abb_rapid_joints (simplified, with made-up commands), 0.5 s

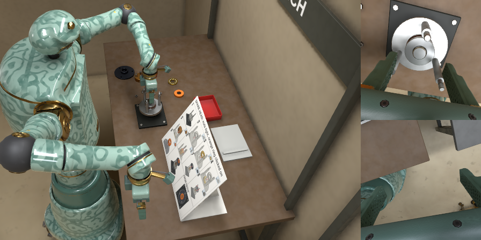R joints 12 129 -17 115 147 -82 34, 330 -465 319, 1 0 -100, 0 -100 0, 110. L joints 94 44 -103 120 112 -95 111, 383 173 145, -1 0 -100, 11 -99 -1, 69. Torso joints 392. Base. Camera 347 -1014 1290, 10 66 -74, 99 -10 5
T_ROB_R: MoveAbsJ [11.8,129.1,-16.5,115.0,147.3,-81.6,33.5], v10, fine, tool0;
T_ROB_R: g_MoveTo 110.0;
T_ROB_L: MoveAbsJ [93.7,44.5,-102.6,120.4,111.6,-95.0,111.3], v10, fine, tool0;
T_ROB_L: g_MoveTo 68.6;
Set_torso [392.2];
Set_base [0.0,0.0,0.0];

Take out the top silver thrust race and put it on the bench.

T_ROB_L: MoveAbsJ [87.5,44.0,-103.7,118.2,103.5,-90.9,109.4], v100, fine, tool0;
Set_base [0.0,-0.1,0.0];
